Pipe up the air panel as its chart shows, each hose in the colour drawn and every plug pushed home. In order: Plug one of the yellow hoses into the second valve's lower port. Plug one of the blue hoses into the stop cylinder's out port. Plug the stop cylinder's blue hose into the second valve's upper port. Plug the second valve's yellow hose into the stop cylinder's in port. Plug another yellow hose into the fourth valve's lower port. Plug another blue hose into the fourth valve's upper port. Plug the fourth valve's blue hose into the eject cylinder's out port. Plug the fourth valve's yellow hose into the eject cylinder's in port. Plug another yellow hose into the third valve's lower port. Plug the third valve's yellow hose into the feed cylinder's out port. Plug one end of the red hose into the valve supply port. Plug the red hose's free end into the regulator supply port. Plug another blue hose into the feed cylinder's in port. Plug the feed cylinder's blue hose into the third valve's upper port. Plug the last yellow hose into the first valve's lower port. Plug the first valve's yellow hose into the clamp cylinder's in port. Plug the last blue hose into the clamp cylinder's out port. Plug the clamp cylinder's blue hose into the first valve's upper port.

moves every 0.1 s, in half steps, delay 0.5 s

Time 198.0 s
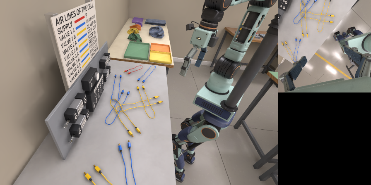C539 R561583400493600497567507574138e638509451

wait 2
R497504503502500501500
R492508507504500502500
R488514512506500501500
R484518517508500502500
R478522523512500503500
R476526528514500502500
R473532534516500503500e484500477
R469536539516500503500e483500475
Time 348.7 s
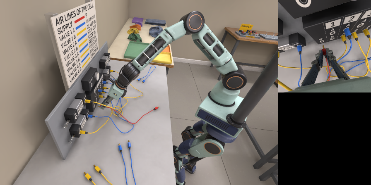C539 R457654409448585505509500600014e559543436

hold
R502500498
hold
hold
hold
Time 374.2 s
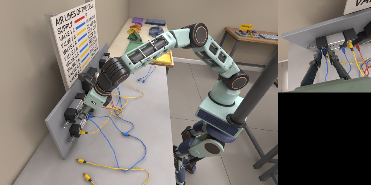C539 R445623360445584505509500600026e554548406

R583568527500512498500
R581574527500514496500
R579572528500514496500
R580574530502514496500
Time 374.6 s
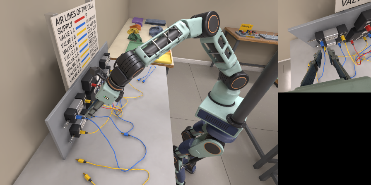C539 R459616361445583506512500599026e562537408

R577572524502512498500e511494489
R571578523500510498500e502500486
R552576517500508498500
R534574512500506498500
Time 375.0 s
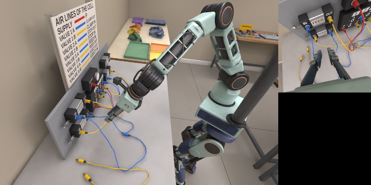C539 R479633368447584511522501598026e573527408

R515560504
R504542504
R502522500
hold
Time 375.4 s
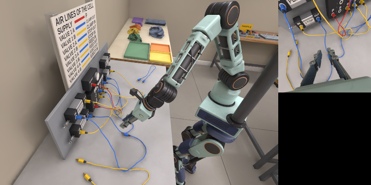C539 R493647372449584515528500596026e575526406

R500500500
hold
R500504500500500500494
R500522500500498500500
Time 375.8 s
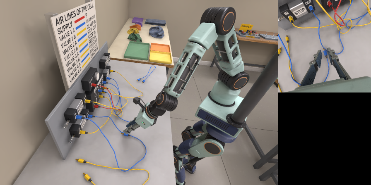C539 R496658373449585516530500595026e571530401

R500540500500496500500
R498542498500494500500
R500532498500494500500
R500520500
R500510500
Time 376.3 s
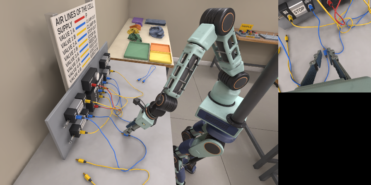C539 R496660373449585516530500595020e570532400

hold
hold
R500502500500500500481
hold
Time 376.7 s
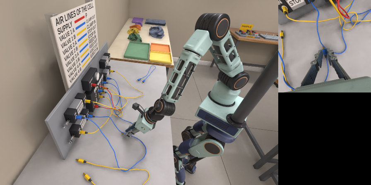C539 R496667373449585514527500596020e567535399

hold
R500500500
hold
hold
R502480500
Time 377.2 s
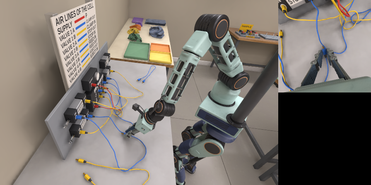C539 R496668373449585514526500596015e566536398

R504456504
R510434521500498500500
R513428543500496500500
R512442559500496498500
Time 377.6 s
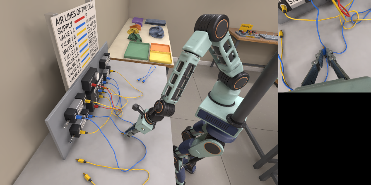C539 R496668373449585514526500596014e566536398

R509464563500496498500
R505478568502496500500
R504480574502494500500
R495478587500494500500
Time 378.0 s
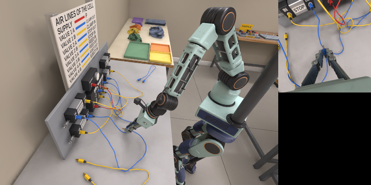C539 R497658376448585513525500597014e571530401

R486476598500494498500
R474478599500494498500
R464478596500494500500
R454478593500494500500
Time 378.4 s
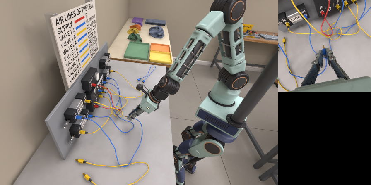C539 R499650390448585512522500598014e580522410

R445478590500494502500
R441478589500492502500
R439480583500492500500
R434486576500494500500e477538587
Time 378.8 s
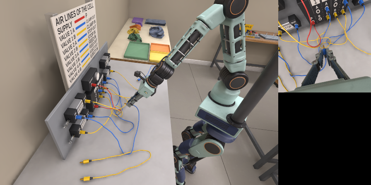C539 R494644413448585509517500599013e586518422

R428496562e470544572
R424510540502498502500
R428520520
R442518506
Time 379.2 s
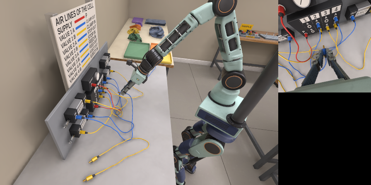C539 R483640430448585506512500599013e584521434

R462510502
R482502500
hold
hold
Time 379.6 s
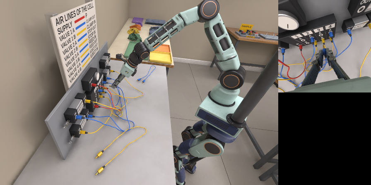C539 R466641442448585505510500599013e574533451

hold
hold
hold
hold
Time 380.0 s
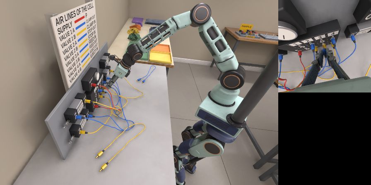C539 R460643442448585506510500599013e571536451

hold
R498500500
R492500501498498500500
R484500502
R482500502
R482498500
R484498500
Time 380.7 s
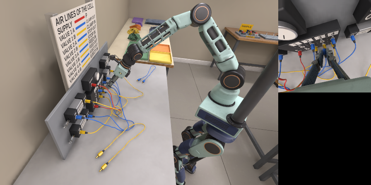C539 R461642442447585506510499599013e571536451

R484500502
R484500502500500502500
R482498502500500504500
R480496502501500506500
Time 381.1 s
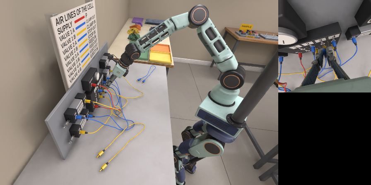C539 R457642442447585504509501600013e569538453

R480496502
R480496502
R478496502
R476496503501500506500
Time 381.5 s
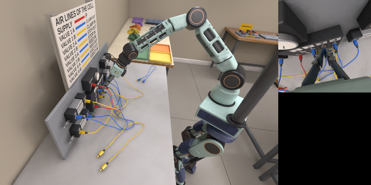C539 R455643443448585505509500600013e567541453

hold
hold
hold
hold
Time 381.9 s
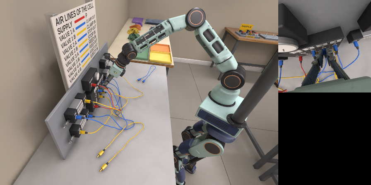C539 R453643443447585505509500600013e566542453

R490498501
R498500500
R500500500
R498498500500500502512
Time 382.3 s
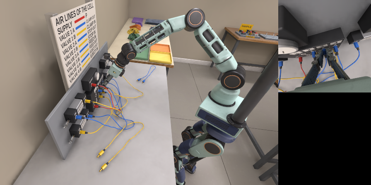C539 R452643443447585505509500600013e566542453

R498498500
hold
hold
R502498500
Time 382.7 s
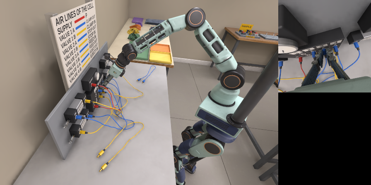C539 R452643443446584505509500600013e566541452

R514484498
R532466495
R555446486500498500500
R571438472500494500500
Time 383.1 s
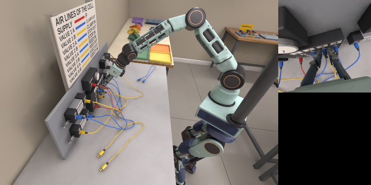C539 R452642443445583505509500600025e566541452

R579450453502490498500
R581466435500484498500e565450485
R580478425500482498500e559460488
R578484423500480498500e556464482
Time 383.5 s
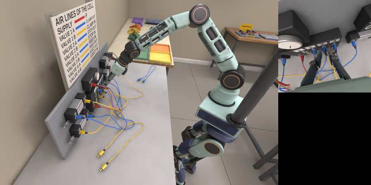C539 R457637442445583505509500600025e570537452

R575486415500478496500
R569490408500476496500
R558492401500474498500
R549496394500472498500
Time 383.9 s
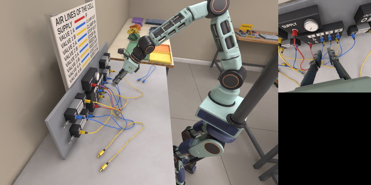C539 R474628431444583500500500600025e584524448

R531502394500472496500
R514508390498470496500
R494514386498468498500e445526508
R478518390500468498500e426536508
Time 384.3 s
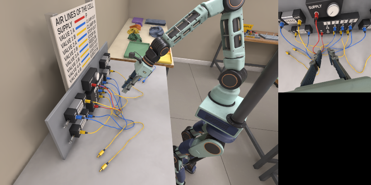C539 R489624413446584492484499599025e596517442

R461522396500470498500e412548503
R450526405498472500500e407558500
R442526414498474500500e409566496
R442524428500478500500e419566491
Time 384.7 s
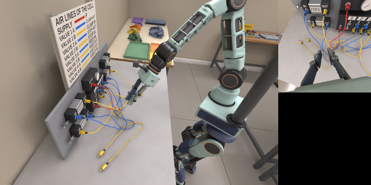C539 R495625389450584481463500593025e595517439

R454518447500484500500e439552491
R472512469498492502500e465532494
R489504487498496502500
R496500496
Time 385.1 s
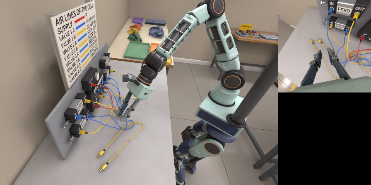C539 R485631365457585469442500582025e572530439

hold
hold
R489514491
R474534479500498500500
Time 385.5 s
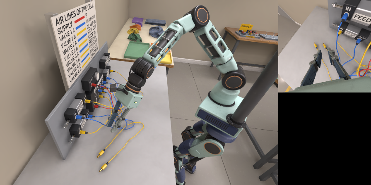C539 R478634357460585466436500577025e563538438

R460556466500496500500
R454572463500496502500
R463576470
R478572480500498502500
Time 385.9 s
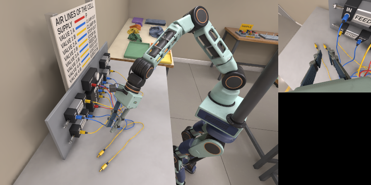C539 R477634357460585466436500576025e563539438

R489558491
R496542498
R500520500
hold
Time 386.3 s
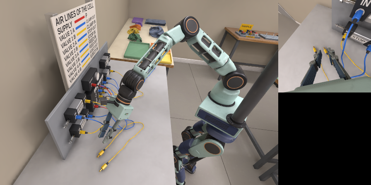C539 R469647350461585465434500575025e554548432

R500500500
hold
hold
hold
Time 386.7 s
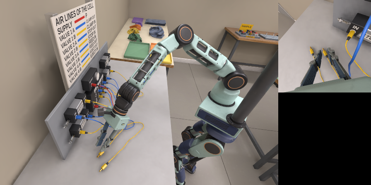C539 R467658348461585465433500574025e549556428

R500522500500502500504
R500542500
R500546498500502498500
R500536500e489520491
R500522500500502500500e493512495
R500512500
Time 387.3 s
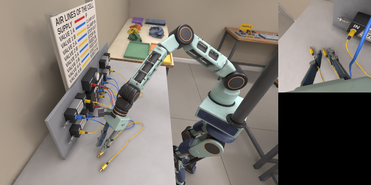C539 R467659348460585465433500574025e549556427

hold
hold
hold
R500508500502500498490
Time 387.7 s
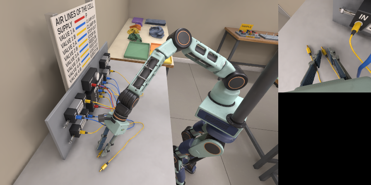C539 R467667348461585465434501575029e546560425

R500508500500500498490
R500508500500500500490
R502508498500500500490
R502508498500500498490
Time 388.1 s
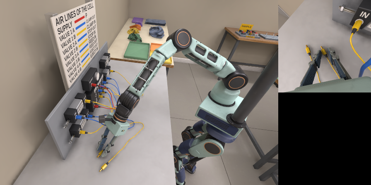C539 R467668348460585465435500576029e546560425

R502506500500500498492
R502506500500500500493
R502506500502500500493
R502506500502500498493
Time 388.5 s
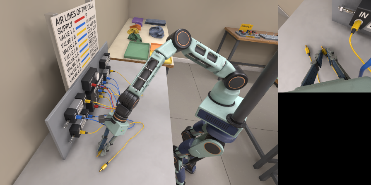C539 R467668348460585465435500576018e546560424

hold
hold
R504484502
R509458507
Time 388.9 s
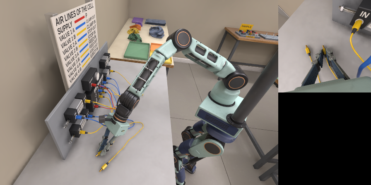C539 R467668348459584465435500576013e546560424

R526434519502506498500
R546430535505512493500
R555450540507514491500
R555474540505514491500
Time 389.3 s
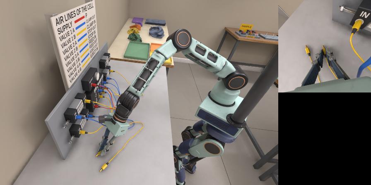C539 R467668348460585465435500576013e546560424

R562488550507518489500e541450510
R571486561507522487500
R572482573507526487500
R569482583507530489500
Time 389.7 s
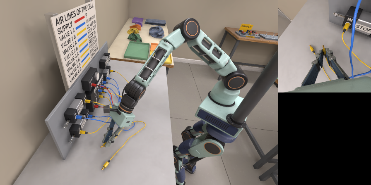C539 R474655353460587470439500580013e553549427

R552482595505534489500
R531480603503536494500
R499478607500534498500
R469478604498534504500
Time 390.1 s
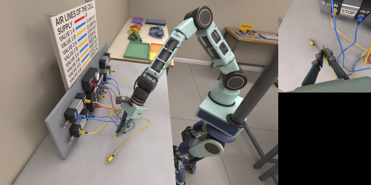C539 R488651365463590479452501588013e563537428

R442484593499530510500e506500515
R426486582502526514500e493506509
R420484583502524516500
R418486579500524516500
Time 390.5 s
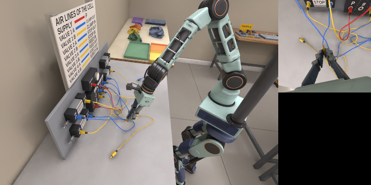C539 R497647386463593490475500597013e576525430

R420504565502520514500
R421526551503514512500
R433548529501508508500
R445556514
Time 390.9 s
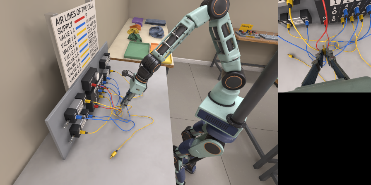C539 R484643405455590498496500600013e578525435

R454544505
R464524500
R482508498
R494502499
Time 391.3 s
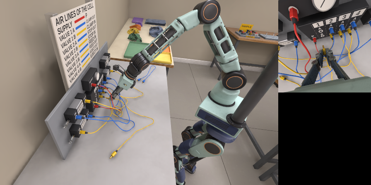C539 R467646418449586505509500600013e571530435

hold
hold
R490500499
R480500500
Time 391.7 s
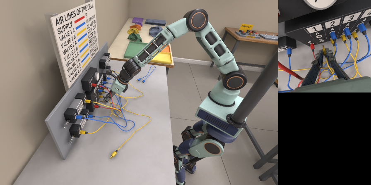C539 R459654420448585505510500600013e562539434

R480502500
R482500502500500502500
R484500502
R484500502
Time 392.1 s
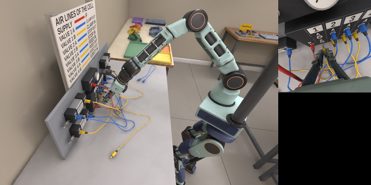C539 R458654420447585505510500600013e561540434

R484498502
R480498500500500502500
R478498500500500504500
R480498502
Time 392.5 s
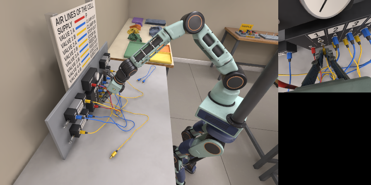C539 R454654420447585505510500600013e559542435

R476498503501500506500
R474498503
R480498502
R478498502
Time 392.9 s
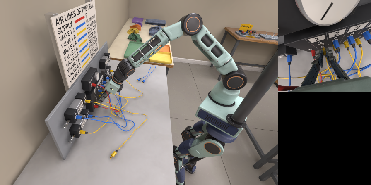C539 R452654420447585505510500599013e558544436

hold
hold
R488498501
R498500500
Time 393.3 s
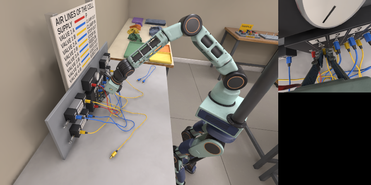C539 R450654420447584506510500599013e557545435

R500500500
R500498500500500502512
hold
hold
R500502500
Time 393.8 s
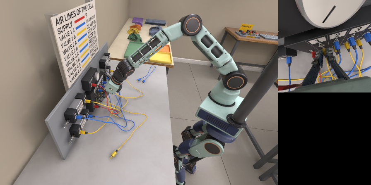C539 R450654420446584506510500599013e557544435

R502500500
R514484498
R532466495500498500500e529466507
R555448486500496500500e549448505
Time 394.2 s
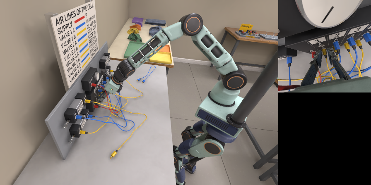C539 R450654421445583506510500599025e558544434

R574444476500492500500e562436499
R584462457500484500500
R588484438500478498500
R587502430500474496500
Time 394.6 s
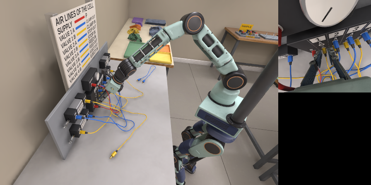C539 R452652420445583505510500599025e559542434

R586506424500472498500
R584508423500470498500
R580508417500468498500
R573510412500464498500
